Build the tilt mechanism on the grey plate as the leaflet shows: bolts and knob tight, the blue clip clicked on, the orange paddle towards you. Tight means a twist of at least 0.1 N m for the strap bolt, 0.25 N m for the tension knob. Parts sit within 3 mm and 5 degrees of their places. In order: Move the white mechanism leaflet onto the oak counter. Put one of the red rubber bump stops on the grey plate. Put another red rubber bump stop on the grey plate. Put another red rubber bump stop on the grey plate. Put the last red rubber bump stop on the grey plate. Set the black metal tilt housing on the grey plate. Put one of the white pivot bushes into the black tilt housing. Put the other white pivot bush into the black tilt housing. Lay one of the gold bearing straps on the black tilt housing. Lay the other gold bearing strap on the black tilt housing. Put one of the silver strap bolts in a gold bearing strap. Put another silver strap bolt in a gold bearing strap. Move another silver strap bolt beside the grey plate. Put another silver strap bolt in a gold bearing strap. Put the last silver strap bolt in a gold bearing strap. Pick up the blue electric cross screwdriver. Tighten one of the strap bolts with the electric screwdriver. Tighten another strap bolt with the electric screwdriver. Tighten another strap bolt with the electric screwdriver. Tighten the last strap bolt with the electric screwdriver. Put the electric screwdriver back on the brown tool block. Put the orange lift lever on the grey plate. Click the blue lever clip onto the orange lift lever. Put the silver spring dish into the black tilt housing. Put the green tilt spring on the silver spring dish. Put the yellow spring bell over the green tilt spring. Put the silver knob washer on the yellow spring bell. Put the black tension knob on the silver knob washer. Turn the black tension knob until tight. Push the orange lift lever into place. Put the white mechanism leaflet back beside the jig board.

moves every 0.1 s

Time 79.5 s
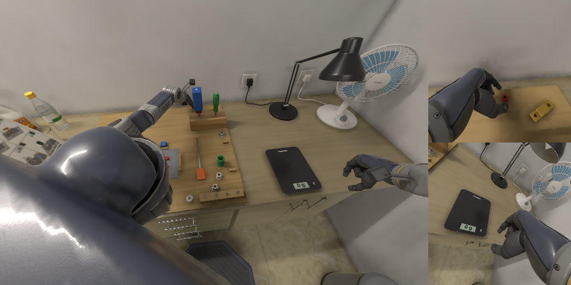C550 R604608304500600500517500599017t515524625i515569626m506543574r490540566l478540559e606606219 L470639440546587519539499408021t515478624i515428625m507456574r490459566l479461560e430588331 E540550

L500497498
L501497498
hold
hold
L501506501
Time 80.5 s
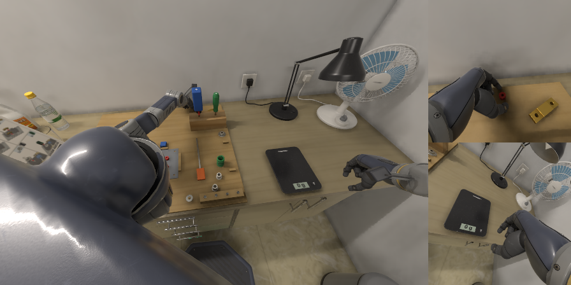C550 R604608304500600500517500599017t515524625i515569626m506543574r490540566l478540559e606606219 L471645441546587520539500408021t515479624i515428625m507456574r490459566l479461560e433591332 E540550

hold
hold
Lt500496500i500504500
Lt500495500
Li500504500
Lt500496500i500505500
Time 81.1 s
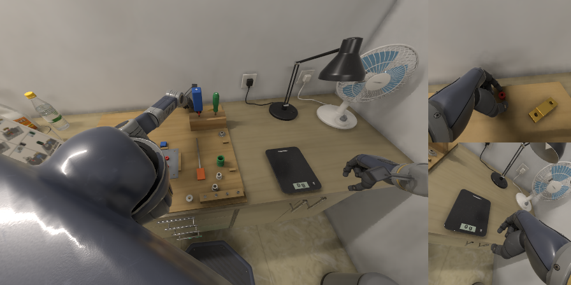C550 R604608304500600500517500599017t515524625i515569626m506543574r490540566l478540559e606606219 L471645441546587520539500408016t515476624i515432625m507456574r490459566l479461560e433591332 E540550

Lt500496500
Lt500496500i500505500
Lt499495500i500505500
Lt499495500i500505500
Lt500494500i501505500
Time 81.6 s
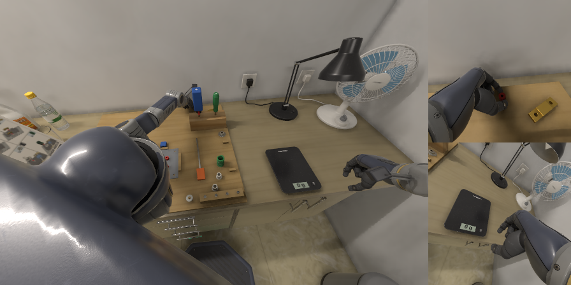C550 R604608304500600500517500599017t515524625i515569626m506543574r490540566l478540559e606606220 L471645441546587520539500408009t516472625i515440626m507456574r490459566l479461560e433591332 E540550

Lt500494500i501505500
Lt499493499i500505500
Lt499495499i500502499
Lt500490497i501507497m500500498r500500499l500500499
Lt500485495i502512495m500500497r500500497l500500497
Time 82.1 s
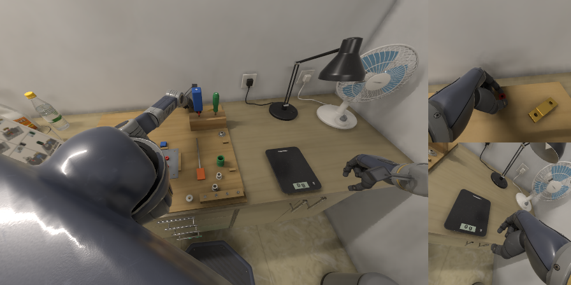C550 R604608304500600500517500599017t515524625i515569626m506543574r490540566l478540559e606606219 L471645441546587520539500408005t516470625i516442625m507456573r490459565l479461559e433591332 E540550

Lt500484495i502514495m500500497l501500497
L500499499m500500497r500500497
L500498499m500500497r500500497l501499498
L500496499t500487496i502512496m500500497l501500498
L500493499t500492498i502508498m500500497r500500497l500500498
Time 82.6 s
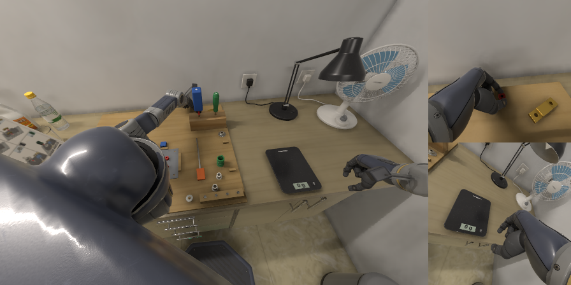C550 R604608304500600500517500599017t515524625i515569626m506543574r490540566l478540559e606606219 L471645441545587520539500408004t515469624i516442625m507456569r490460561l479460555e433591332 E540550

L500491499t500493498i501507498m500500497l500500498
L500492499m500500497r500499498
L500495499l500499499
Lt501493498l500499499
hold
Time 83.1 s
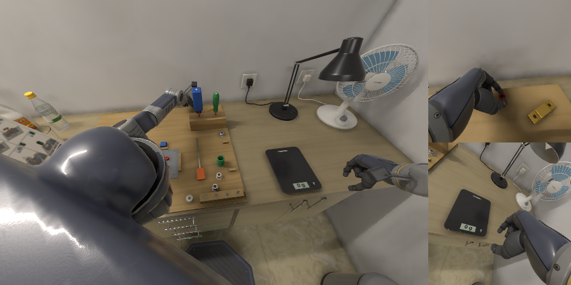C550 R604608304500600500517500599017t515524625i515569626m506543574r490540566l478540559e606606219 L471642441546587520539501408005t515469624i516442626m507456566r490459559l478459553e433590332 E540550

hold
R500498499 L500497498e500496501
R500494499e499494501 L500492498e500491501
R500487498e499488501 L500486499e501486501
R500481498e500482501 L500480499e502482501
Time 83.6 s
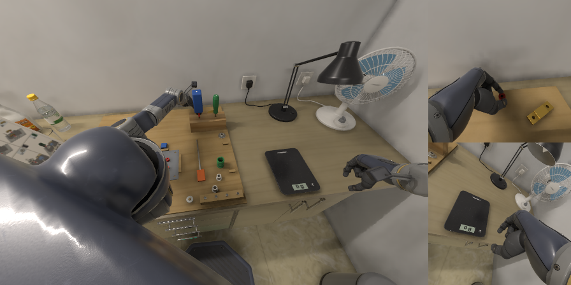C550 R604608304500600500517500599017t515524625i515569626m506543574r490540566l478540559e606607219 L471642441546587520539500408005t515469624i516442626m507456566r490459559l478459553e432590332 E540550

R500476498e501477502 L500475498e501479501
R500473499e502475503 L500472498e500477501
R500475499e501477502 L500475499e501478501
R500479499e500479501 L501478499e502479501
R500480499e500480500 L501479499e502479501
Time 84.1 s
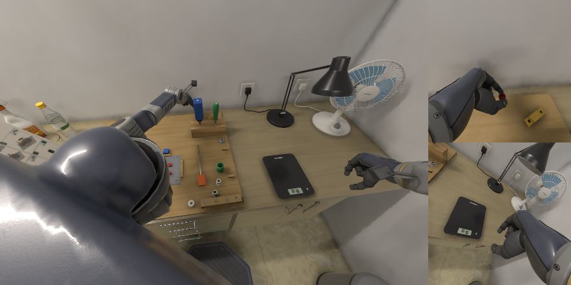C550 R604606304500600500517500599017t515524625i515569626m506543574r490540566l478540559e607607220 L471641441546587520539500408005t515469624i516442626m507456566r490459559l478459553e432590332 E540550

R500480498e500480500 L500478498e501479501
R500479498e500480500 L500478498e501480501
R500480498e500480500 L500479498e502480501
R500479499e500479501 L500478499e502479501
R500479499e500479501 L500478499e502479501
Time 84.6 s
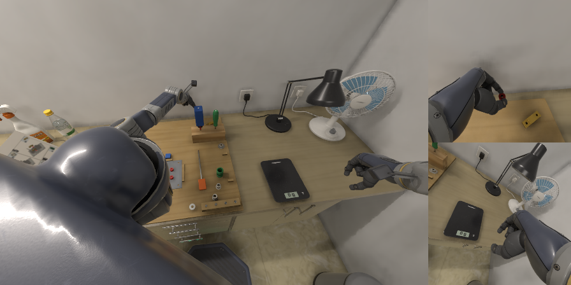C550 R604606304500600500517500599017t515524625i515569626m506543574r490540566l478540559e607607220 L471641441546587520539501408005t515469624i516442626m507456566r490459559l478459553e432590332 E540550

R500480498e500480500 L500479499e502480501
R500480498e500480500 L500480498e502480501
R500481498e499481500 L501481498e502480501
R501485499e498483498 L500484498e503482501
R501492499e498490498 L500491498e503489501
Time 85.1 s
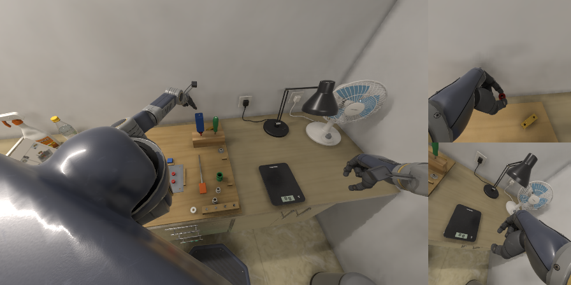C550 R604608304500600500517500599017t515524625i515569626m506543574r490540566l478540559e606607220 L471642441546587520539501408005t515469624i516442626m507456566r490459559l478459553e432590332 E540550

hold
R500500498
hold
hold
hold
B498502501
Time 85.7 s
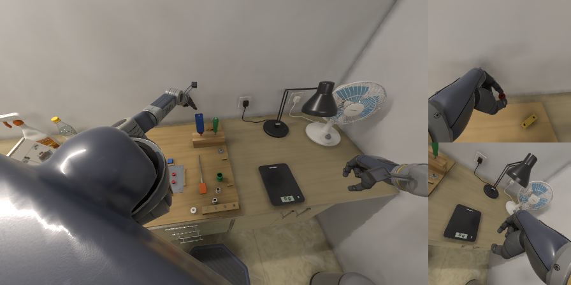C550 R604608304500600500517500599017t515524625i515569626m506543574r490540566l478540559e606607219 L471643441546587520539500408005t515469624i516442626m507456566r490459559l478459553e432589332 E540550

B493508504
B485517508
B477525513
B470532517
B465539520
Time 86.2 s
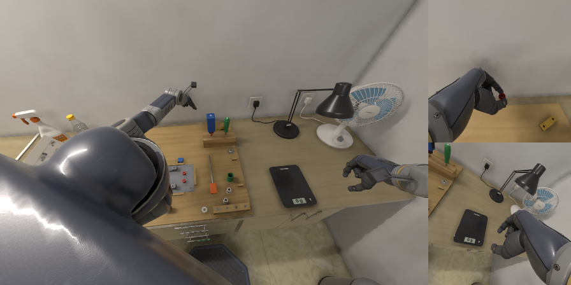C550 R603608303500600500517500599017t515524625i515569626m506543574r490540566l478540559e604607219 L470642441545587520539501408005t515469624i516442626m507456566r490459559l478459553e430589331 E540550

B460544522
B457546524
B456547525
B456547524
B457546523
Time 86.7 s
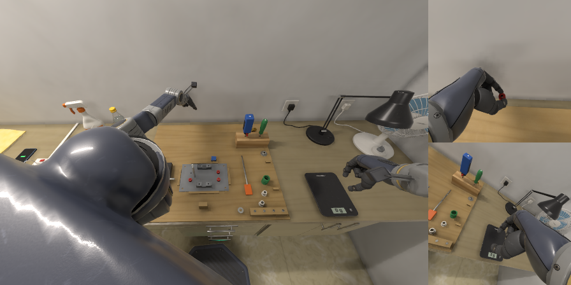C550 R604608304500600500517500599017t515524625i515569626m506543574r490540566l478540559e606607219 L471643441546587520539500408005t515469624i516442626m507456566r490459559l478459553e432589332 E540550

B461543522
B466538520
B471531517
B478524513
B486516508
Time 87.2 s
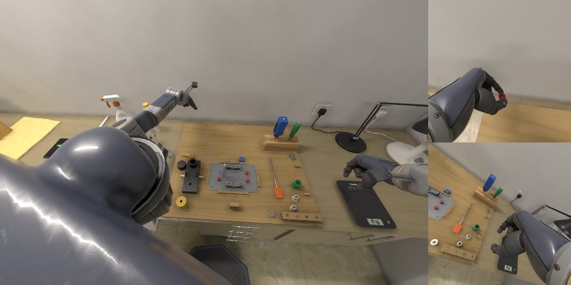C550 R605608304501600500517500599017t515524625i515569626m506543574r490540566l478540559e608607219 L472643441546587520539500408005t515469624i516442626m507456566r490459559l478459553e434589332 E540550

B493507503
hold
hold
hold
hold
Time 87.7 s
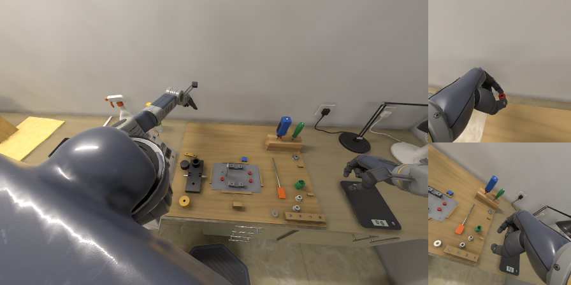C550 R604608304500600500517500599017t515524625i515569626m506543574r490540566l478540559e605607219 L471642441545587520539501408005t515469624i516442626m507456566r490459559l478459553e431589332 E540550

hold
hold
hold
hold
hold
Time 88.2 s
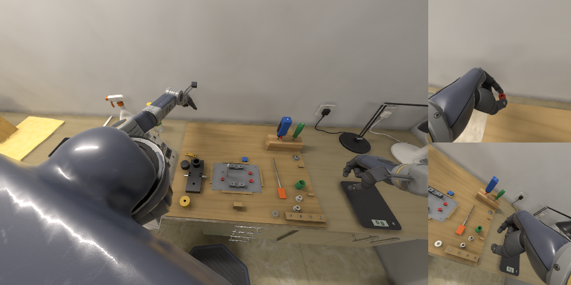C550 R604608304500600500517500599017t515524625i515569626m506543574r490540566l478540559e606607219 L471643441546587520539500408005t515469624i516442626m507456566r490459559l478459553e432589332 E540550

L504502490500503500500
L508506480500506500500
L513511468500510500500
L518515458500513500500e484516478
L521517453500515500500t501493499i501509497r500499499e485516476
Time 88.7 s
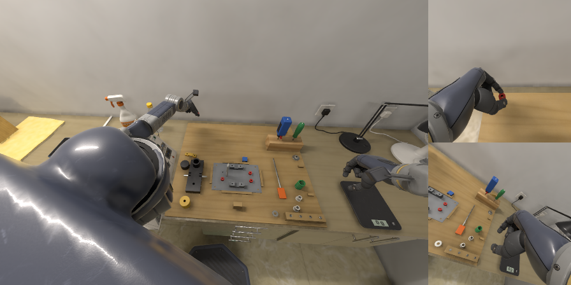C550 R604608304500600500517500599017t515524625i515569626m506543574r490540566l478540559e606607219 L477648428548587513526501403005t515469624i516442626m507456566r490459559l478459553e426595324 E540550

L522517453500516499500t502491498i502510496m500499499e488516476
L523518453500516499500t502490498i502511496m500499498r500499498l500499499e490515477
L522518453500515500500t501487497i502511496r500499498e492514478
L522518453499515500500t501485496i502512496l500499499e494513479
L522518452499516500500t501484495i502514495m500500499e495512480
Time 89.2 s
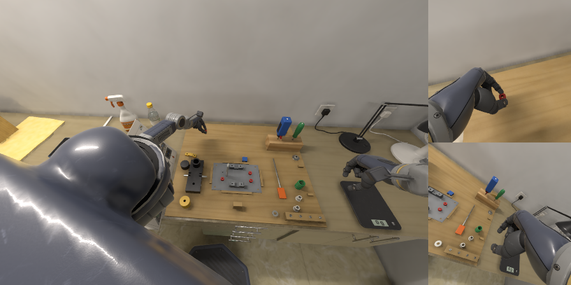C550 R604608304500600500517500599017t515524625i515569626m506543574r490540566l478540559e606607219 L489658403550587499498501400005t516469625i516443625m507455564r490457556l478458552e421603311 E540550

L522518452499516500500e496510481
L522517453500516499500e497509483
L522517454500516499500t500488496i502513495e499508485
L522518453499515500500t500487496i502514494e500508486
L522518453499515500500t500488497i502513495e501508488
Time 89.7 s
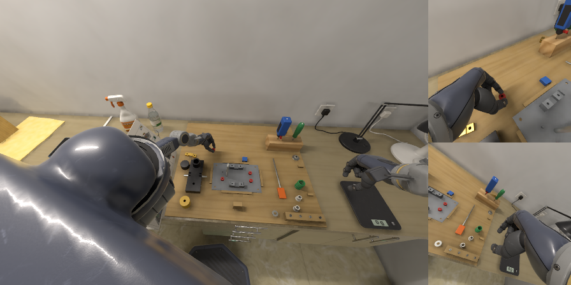C550 R604608304500600500517500599017t515524625i515569626m506543574r490540566l478540559e606607219 L501668377548587485469501405005t516469625i516443625m507455563r490457556l478458551e419608301 E540550

L522518453500515500500t500492498i501508497e502508489
L521518456500515500500t500490497i501509497
L519517460499514500500t500493498i501506498e501501499
L513515471499510500500m500500501r500500501l501501500e499495507
L506511484500505500500l501501501e499496507
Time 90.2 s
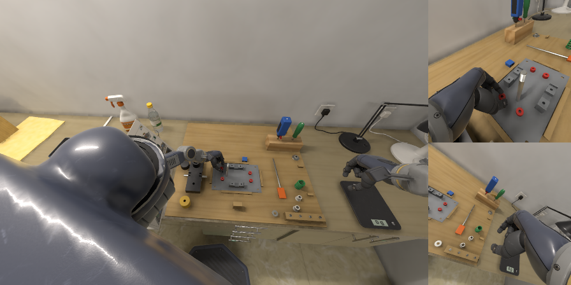C550 R604608304500600500517500599017t515524625i515569626m506543574r490540566l478540559e606607220 L511678356542587473446500416006t516470625i516443625m507455563r490457556l478458551e419610298 E540550

L502506493500502500500
Lm499501501
hold
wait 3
L500500500
hold
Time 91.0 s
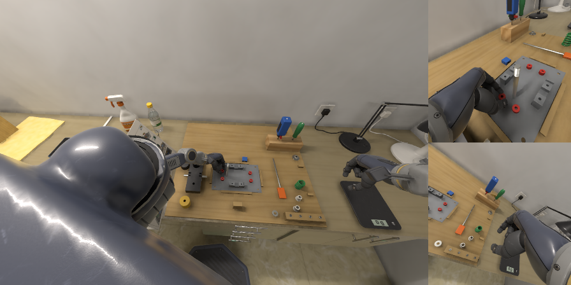C550 R604608304500600500517500599017t515524625i515569626m506543574r490540566l478540559e606607220 L512679354542587472445500417005t516470625i516442625m506456565r490457557l479459552e419610299 E540550

hold
L499499499
hold
L500500499
L501501500
L502503500
L501505500
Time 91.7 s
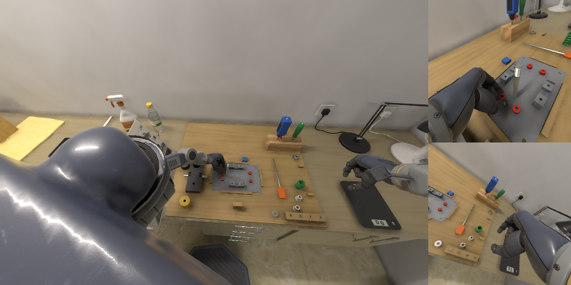C550 R604608304500600500517500599017t515524625i515569626m506543574r490540566l478540559e606607220 L512680355542587472445500417005t516470625i516443625m506456565r490457557l479459552e420610299 E540550

L500506499
L500505499t500490498i501507498
Lt500489497i501509497m500499499
L500501499t501491498i501508497r500500499l500499499
Lt501493499i501507498
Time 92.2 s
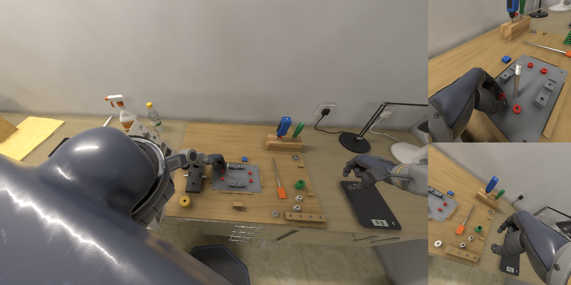C550 R604608304500600500517500599017t515524625i515569626m506543574r490540566l478540559e606607219 L512682355542586472445500417005t516469624i516442625m506455564r490457557l478459552e421611299 E540550

Lm500500501r499500500l501500500
Ll500501501
Lr500500501
hold
L500500498
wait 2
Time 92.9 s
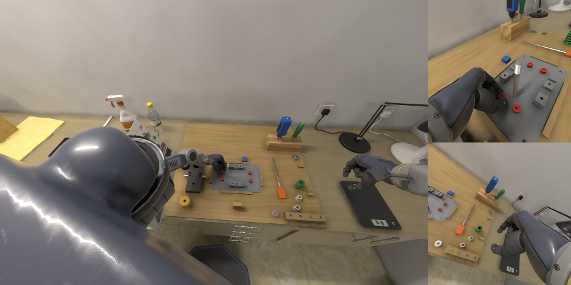C550 R604608304500600500517500599017t515524625i515569626m506543574r490540566l478540559e606607220 L512682354542587472445500417005t516469625i516442625m506455565r490457558l478459552e421611299 E540550

L500500499t500492498i502510497l501500500
Lt500496499i501505499
Lt500499500i499500500l499500500
Lt500502500i499498500l499500500
Lt500503500i500497500
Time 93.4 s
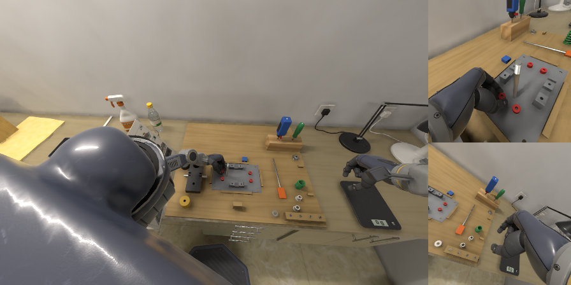C550 R604608304500600500517500599017t515524625i515569626m506543574r490540566l478540559e606607220 L512682355542587472445500417007t516470625i515440626m506455565r490457558l477459552e421611299 E540550

Lt500505500i500497500
Lt499508500i499491500m500500502r500500502l501500501
Lt499508499i499490499m500502504l501502503
Lt498506499i499490499m500501503r500503504l501501502
Lm500502504r500502504l501502503
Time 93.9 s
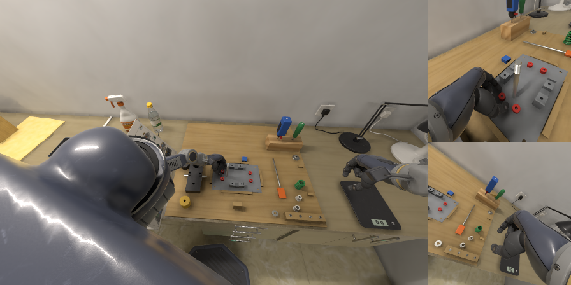C550 R604608304500600500517500599017t515524625i515569626m506543574r490540566l478540559e606607220 L512682354542587472445500417020t516478624i515429625m506456568r490459561l478460555e421611299 E540550

Lt499500500m500500506r500501506l501500505
Lt500494500i501505500m500500505r500500504l501500504
Lt500491499i501507499m500499499r500500499l500499500
Lt500491499i501508499m500500497l500500497
L500499499t500493499i501506499m500500497r500500497l501500497
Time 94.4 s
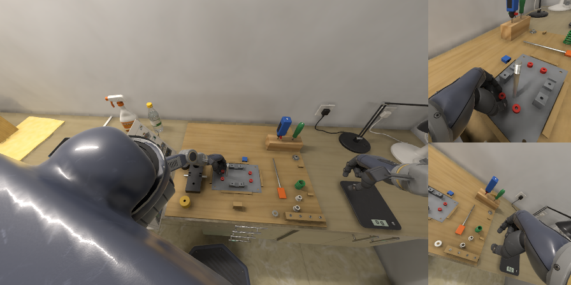C550 R604608304500600500517500599017t515524625i515569626m506543574r490540566l478540559e606607220 L512682354542587472445500417009t516470623i516435624m506457570r490460563l479461557e421611299 E540550

L500496499t500494499i500506499m500500497r500500497l501499498
L500493499t499506501i499496501m500500502r500500502l500500502
L500491499t499508502i499494502m500500502r500500502l500501503
L500491499
L499493499t500503500m500500502r500500502l500500502
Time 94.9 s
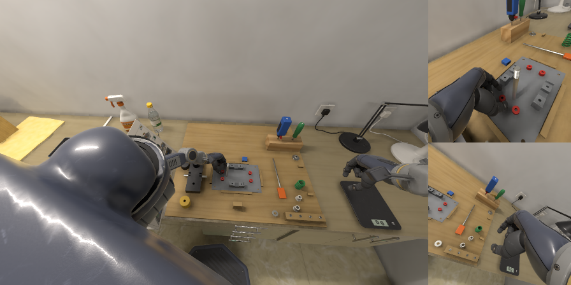C550 R604608304500600500517500599017t515524625i515569626m506543574r490540566l478540559e606607220 L512678354542587472445500417016t515476625i515431626m506457571r490460564l479461558e420610299 E540550

Lm500500502
L500498499m500500502r500500502
Lm500499502
hold
R499497499 L500498499
R499491499e500492500 L499491499e500491502
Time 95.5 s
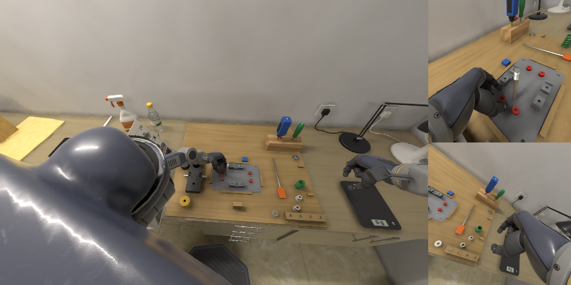C550 R604608304500600500517500599017t515524625i515569626m506543574r490540566l478540559e606606220 L512678354542587472445500417017t515476624i515431626m506456574r490460566l479461559e419610299 E540550

R500483499e500483500 L499483499e500482502
R500476498e501478501 L500476499e500478501
R500474498e502477502 L500474499e499478501
R500476499e501478502 L500476499e500479501
R499480499e500479500 L500479499e501480501
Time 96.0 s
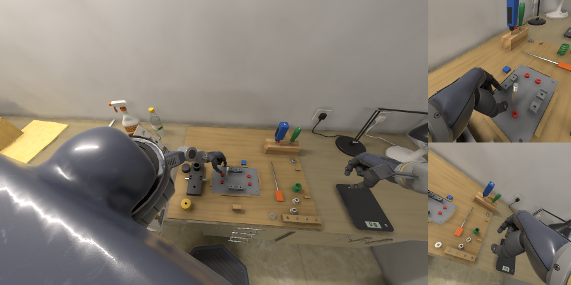C550 R604606304500600500517500599017t515524625i515569626m506543574r490540566l478540559e607606220 L512676355542587472445500417017t515476624i515431626m506456574r490460566l479461559e419609300 E540550

R499481499e500480500 L500480499e501480501
R500481499e499481500 L500481499e501481501
R500485499e497484498 L500486498e503483500
Re498491498 L500493498
hold
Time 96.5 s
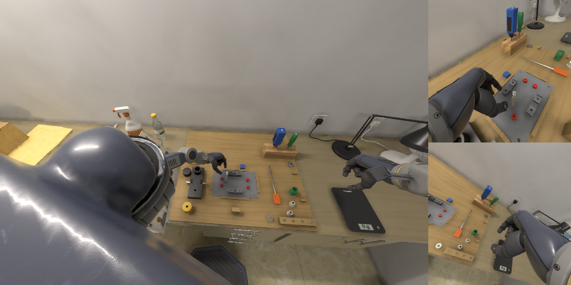C550 R604608304500600500517500599017t515524625i515569626m506543574r490540566l478540559e606607220 L512678354542587472445500417017t515476624i515431626m506456574r490460566l479461559e419610299 E540550

R500500498
hold
hold
L496500499501503501500
L492501499503507502500
